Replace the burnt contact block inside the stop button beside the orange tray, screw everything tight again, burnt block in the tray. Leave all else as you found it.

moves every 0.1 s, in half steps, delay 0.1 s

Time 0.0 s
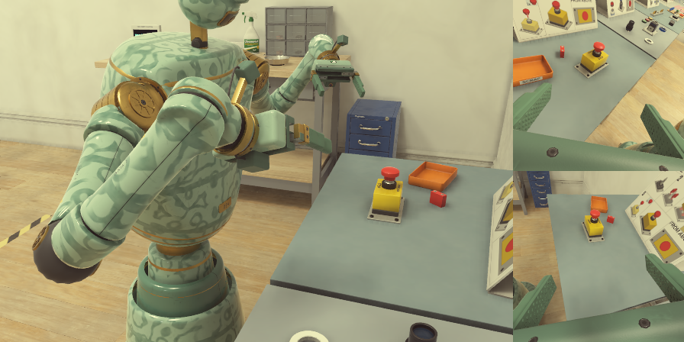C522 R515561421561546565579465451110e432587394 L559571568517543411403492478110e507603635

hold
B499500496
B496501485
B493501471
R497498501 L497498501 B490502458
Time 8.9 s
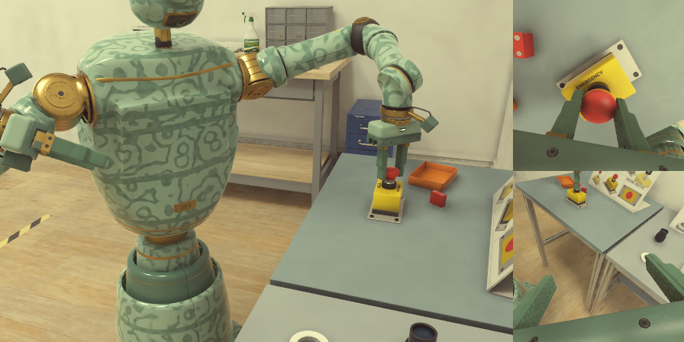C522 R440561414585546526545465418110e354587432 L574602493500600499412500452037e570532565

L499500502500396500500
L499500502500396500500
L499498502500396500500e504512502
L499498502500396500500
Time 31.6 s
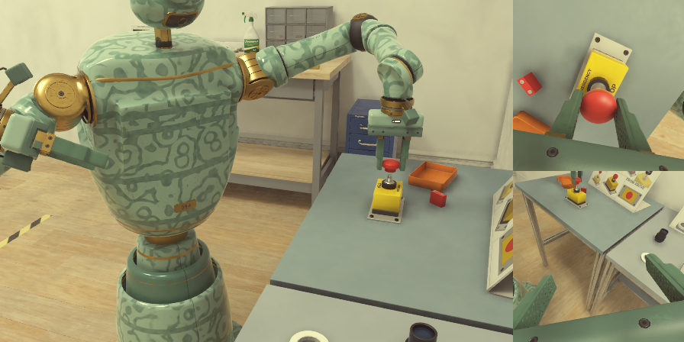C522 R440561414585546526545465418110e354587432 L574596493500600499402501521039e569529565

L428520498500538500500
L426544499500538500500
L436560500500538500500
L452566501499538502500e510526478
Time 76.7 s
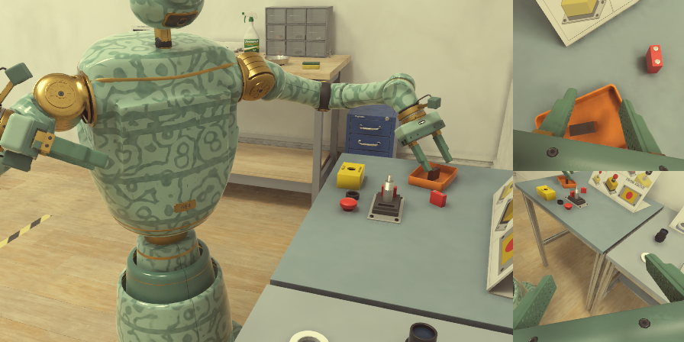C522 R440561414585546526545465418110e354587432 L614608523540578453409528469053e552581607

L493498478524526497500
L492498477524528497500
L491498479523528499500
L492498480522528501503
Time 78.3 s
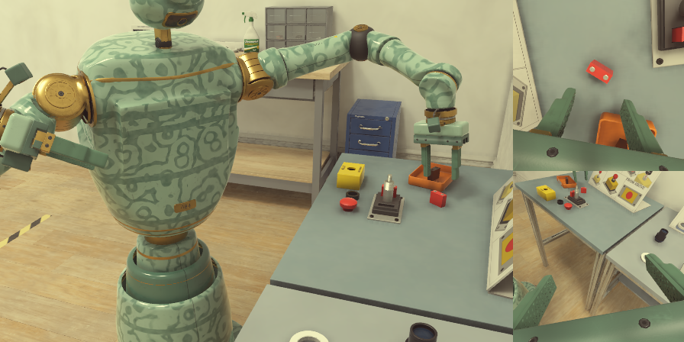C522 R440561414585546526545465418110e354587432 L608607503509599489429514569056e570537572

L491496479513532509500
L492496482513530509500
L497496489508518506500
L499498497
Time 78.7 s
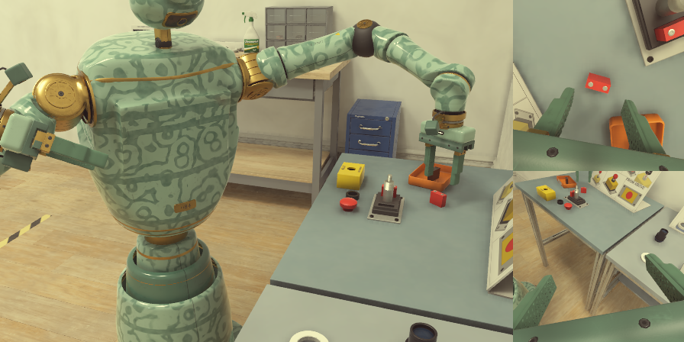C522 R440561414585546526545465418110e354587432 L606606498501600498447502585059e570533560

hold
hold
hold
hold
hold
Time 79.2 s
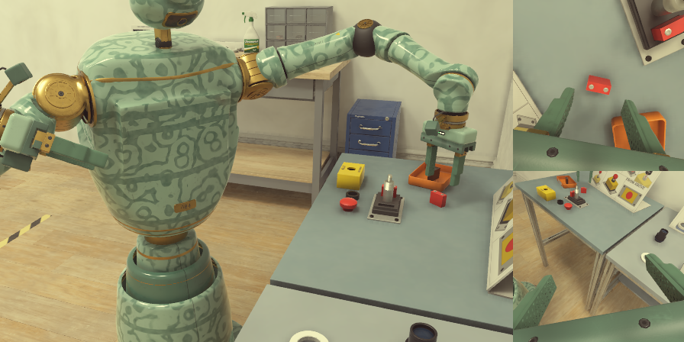C522 R440561414585546526545465418110e354587432 L606606498500600499449501586059e570533559

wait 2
L498518499500502500496
L498538499501502498493e504520500
L498546499
L498542499
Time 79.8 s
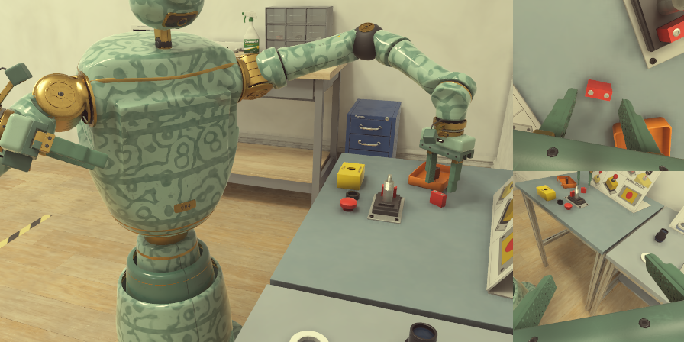C522 R440561414585546526545465418110e354587432 L606612497501600500450500587052e571535558

L498532499
L497522501
L499512502
hold
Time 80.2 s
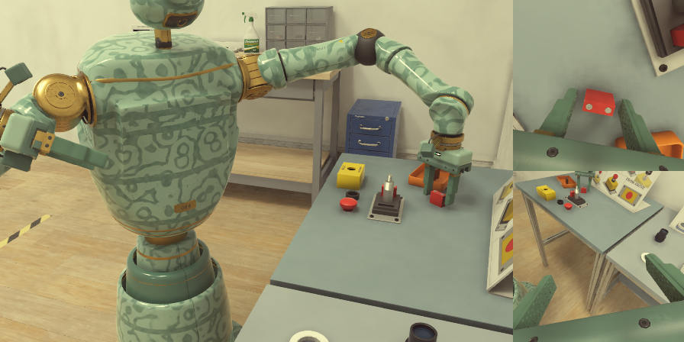C522 R440561414585546526545465418110e354587432 L606619497501600500450500586052e572538557

hold
L500498500498498499468
hold
L499498502500500500500
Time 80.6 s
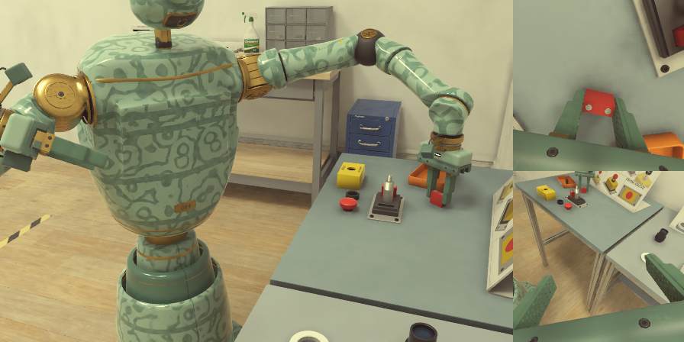C522 R440561414585546526545465418110e354587432 L606619497501600499449501586033e572539557

hold
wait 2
L498480499
L495458497500498500500
L480442494500488500500
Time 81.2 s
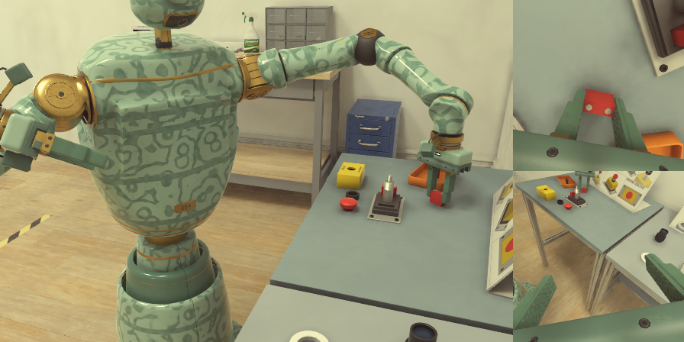C522 R440561414585546526545465418110e354587432 L606617497501600499449501586033e572538557

L464436490500478500500
L451440485500472500500
L443444483502468501500e491474509
L443448483502466501500e493480505
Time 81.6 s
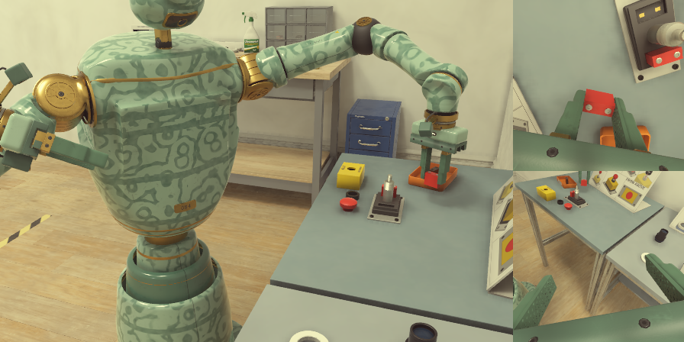C522 R440561414585546526545465418110e354587432 L599604495502600499437502578033e570531560

L444448481499464502500e491476500
L444450481499464502500e489474499
L441454482500466500500
L441468482500466500500
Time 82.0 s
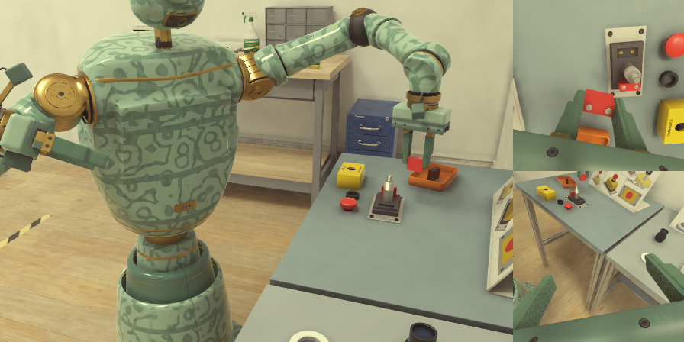C522 R440561414585546526545465418110e354587432 L586593491501600499418501558033e568526561

L445490484499468502500
L457532486499474502500
L472570492500482500500
L486582497
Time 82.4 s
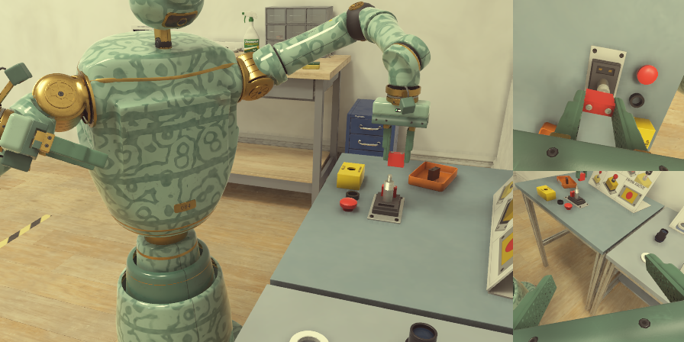C522 R440561414585546526545465418110e354587432 L574592487501600500407501537033e567523559

L496574500e515536490
L499556502
L501542503
L500522500
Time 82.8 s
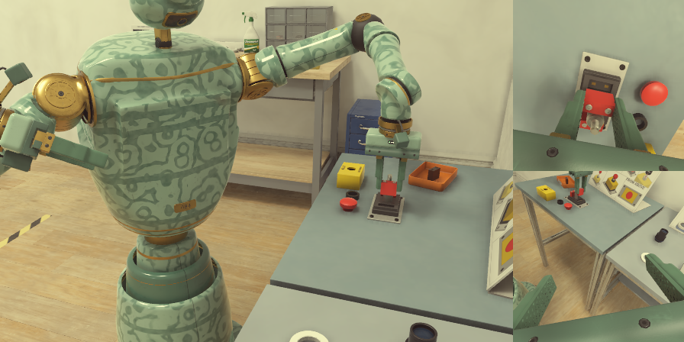C522 R440561414585546526545465418110e354587432 L573608487501600500406501534033e569530556

hold
L499498502
hold
hold
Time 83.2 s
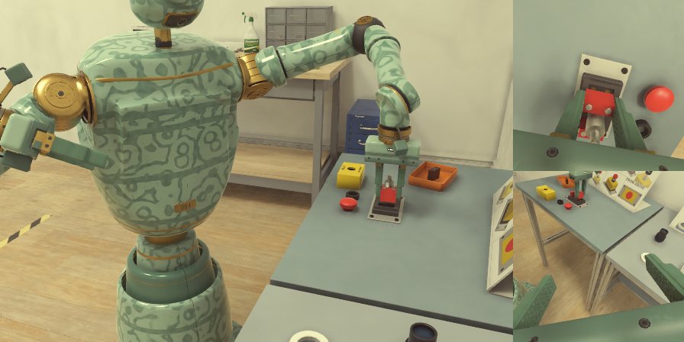C522 R440561414585546526545465418110e354587432 L573611487501600500406501534033e570531555

hold
L496504498
L495510497499500502500
L496512500
L499512502
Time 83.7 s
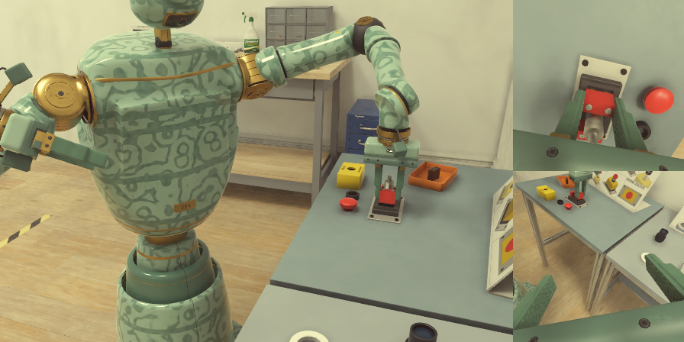C522 R440561414585546526545465418110e354587432 L572612486500600500406501534033e570532555

L500510500500496500500
L500510500
L500510500500502500500
L500510500500508500500
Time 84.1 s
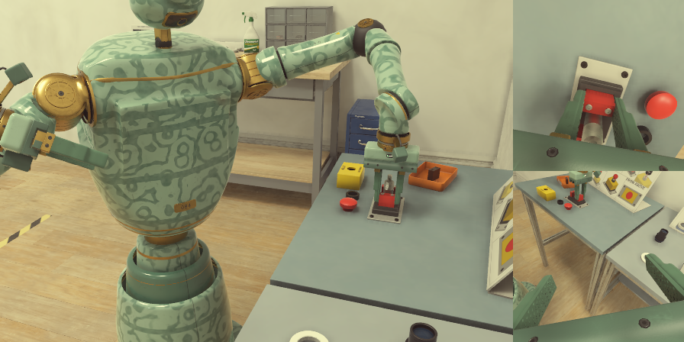C522 R440561414585546526545465418110e354587432 L572615486500600500405500532033e570533554

L499514502500504500500
L499518502500496500500
L499522502
L500522500500498500500
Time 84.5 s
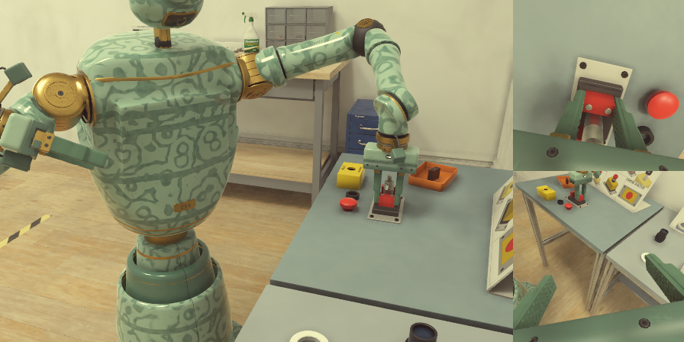C522 R440561414585546526545465418110e354587432 L572615486500600500406501535033e570533554

hold
hold
L499512502
L499504502
L499502502
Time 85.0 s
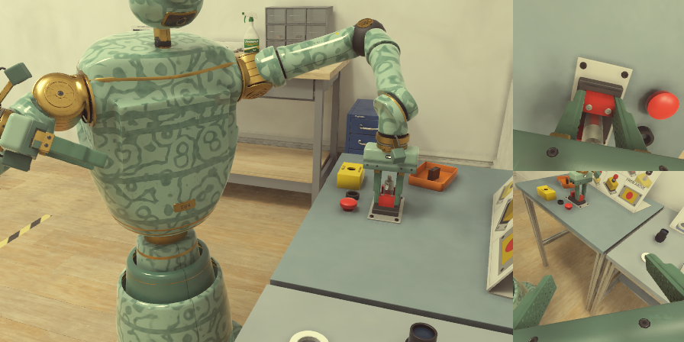C522 R440561414585546526545465418110e354587432 L572615486501600500406501535033e570533554

hold
hold
hold
L498502499500498500517
hold
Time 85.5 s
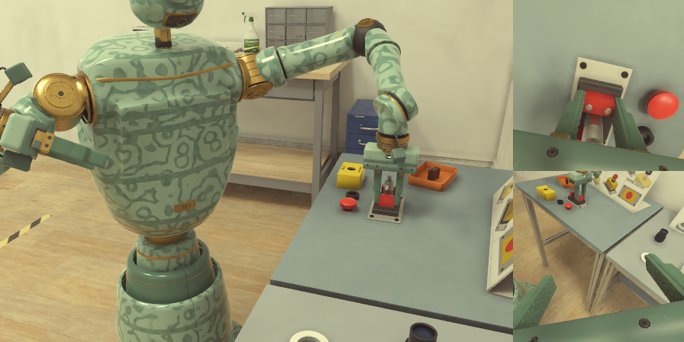C522 R440561414585546526545465418110e354587432 L572615486501600500406501535033e570532554

hold
hold
L501496503
L499476502
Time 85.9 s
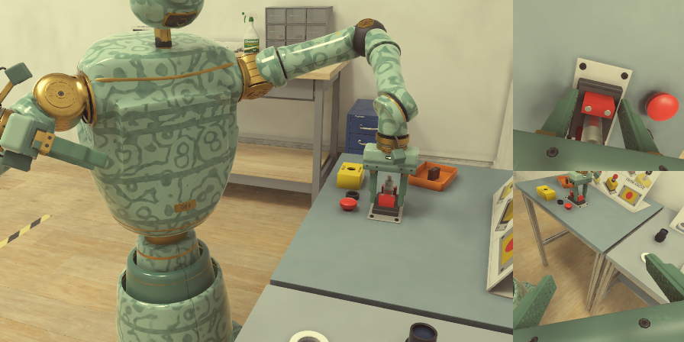C522 R440561414585546526545465418110e354587432 L572615486501600500406501534050e570532554

L499454502
L500430504497500501500e494482524
L498418512494500503507
L492434536483500507500
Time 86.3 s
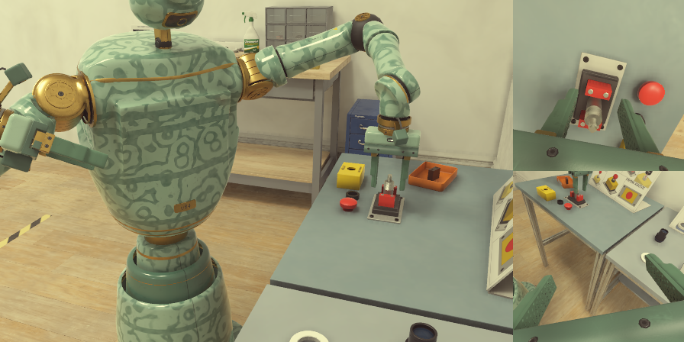C522 R440561414585546526545465418110e354587432 L572603487500600498406501534052e569529557

L487460559472500510505
L485486571466502513500
L484504573465502515506
L481512569466502513500
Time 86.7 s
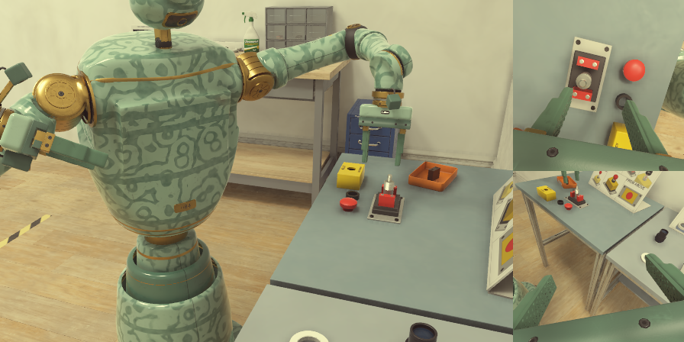C522 R440561414585546526545465418110e354587432 L570596500492597476406501534068e568538582

L480512567466502513506e445688591
L482512568466500513500e424670570
L482512572467500514506
L484510573467500514500
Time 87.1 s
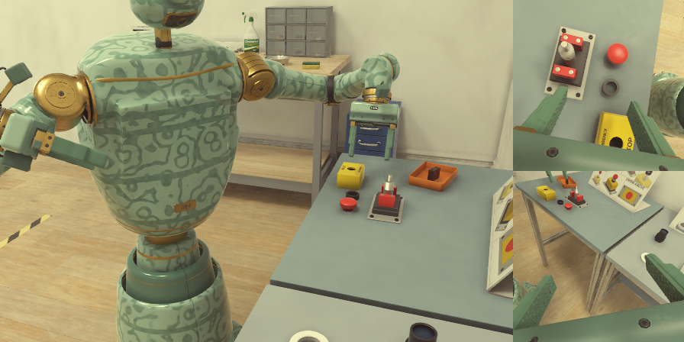C522 R440561414585546526545465418110e354587432 L566598515483585451406501534080e556576603

L485510574466500513505
L485514574467500512500
L486518569469500511500
L490530549479500509500
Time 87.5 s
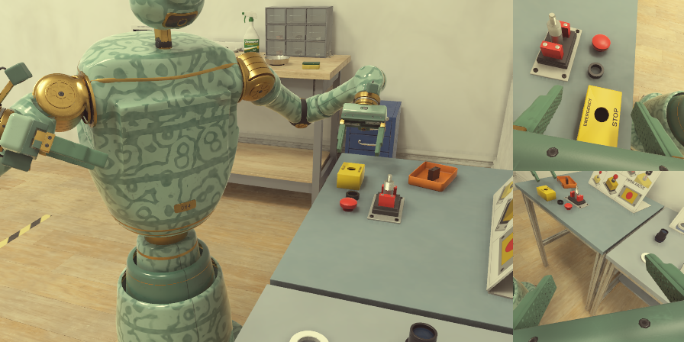C522 R440561414585546526545465418110e354587432 L563601531476568431406501534085e534597613

L495538527490502506500
L497528510496502503500
L498510504
hold
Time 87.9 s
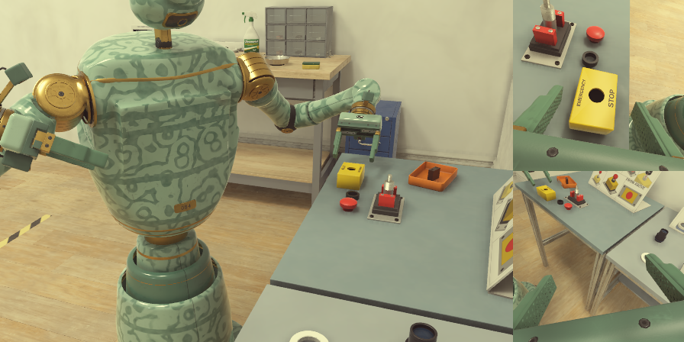C522 R440561414585546526545465418110e354587432 L562607536473561426406501535085e523601616

hold
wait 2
L497516489500500500497
L493536478500500500495
L492542473e488526484
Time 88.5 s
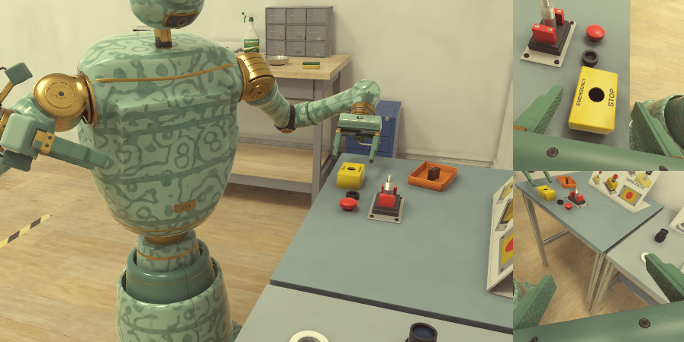C522 R440561414585546526545465418110e354587432 L562608535473561426406500535083e522602616

L493538476
L492532480500498500500
L494524486
L497512494
